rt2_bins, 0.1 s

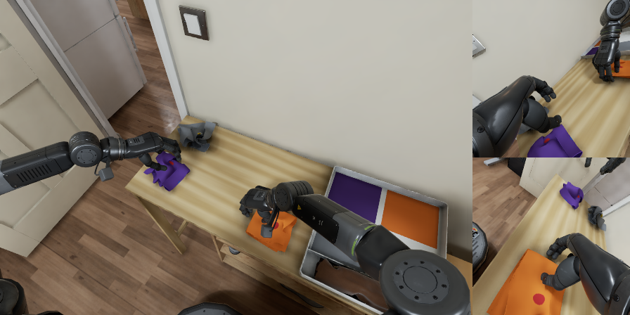R 475 7 857, -1 -7 -100, 8 99 -7, 38, tips 15 20 124, 24 73 125, 6 73 125, -10 41 66, -22 39 59. L 462 286 992, 24 -33 -91, -81 45 -38, 37, tips 15 -21 124, 24 -72 126, 6 -73 125, -10 -41 66, -21 -39 60. Base. Camera 182 -123 1613, 50 31 -81, 47 -88 -5

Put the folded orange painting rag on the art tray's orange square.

0 127 127 128 128 128 128 178 128 128 128 128 128 128 128 128 128 128 128 128 128 128 128 128 128 128 128 128 128 157 128 128 128 128 128 128 128 128 128 128 128 128 128 128 128 128 128 128
